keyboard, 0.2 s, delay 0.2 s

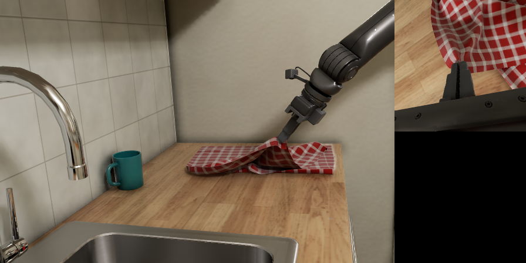R 204 242 996, -52 79 32, 59 5 81, 3. Camera 369, -2 21 98, 100 7 0

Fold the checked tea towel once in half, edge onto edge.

> a5 r2 w41 k2 e3
